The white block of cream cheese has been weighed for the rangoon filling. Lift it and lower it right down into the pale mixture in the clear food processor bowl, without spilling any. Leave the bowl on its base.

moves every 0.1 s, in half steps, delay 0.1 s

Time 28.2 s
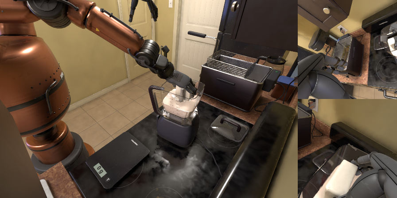C537 R532587381525587543583503445080t513493604i518587605m503585606r490585602e430511375 L491530422500600500400500500081t513510603i518411604m503411605r489410602e402444435

Rt500496499i500506498
Rt500502501i500498501m500501500
Rt500510503i500492503m500499500
R498496500t500504501i500498501m500501500
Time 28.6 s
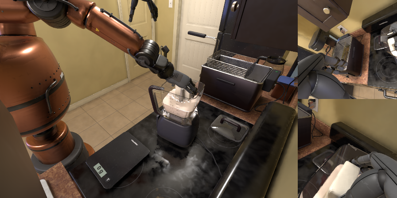C537 R532587381525587543583503445078t513495605i518586605m503585606r490585602e430511375 L491530422500600500400500500081t513510603i518411604m503411605r489410602e402444435

R498492500t500510502i500496501m500498500r500497500
R500486500t500517503i500494502m501496500
R500480502t501523502i499489502m501494500e500488510
R500474502t501517502i500491502
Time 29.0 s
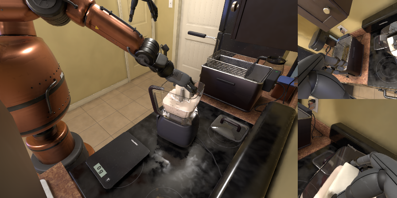C537 R532584381525587543583503445064t512506607i517583606m504581606r490582602e430509376 L492530422500600500400500500081t513510603i518411604m503411605r489410602e402444435

R500470502t501510500m500497500r500499500
R500462502t501502499i500497501m500498500r500498500
R498456500t501500500i500499501m500499500
R496452497i500501500r500499500
